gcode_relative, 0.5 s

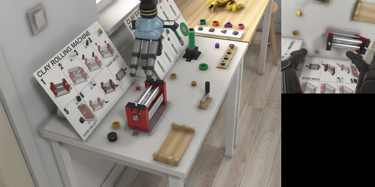R 747 -263 199, 1 3 -100, 32 95 3, 111, tips 0 -72 176, 30 125 157, 0 63 178, -30 123 159. Base. Camera 702 918 917, 7 -80 -59, -100 -2 -9

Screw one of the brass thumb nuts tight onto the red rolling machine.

G91 G1 X-51.3 Y-112.0 Z-31.0 A-1.0 B0.2 C4.9 S75.2
M100 (thumb) 0.0 12.5 0.4
M100 (middle) 0.0 -18.1 -8.7
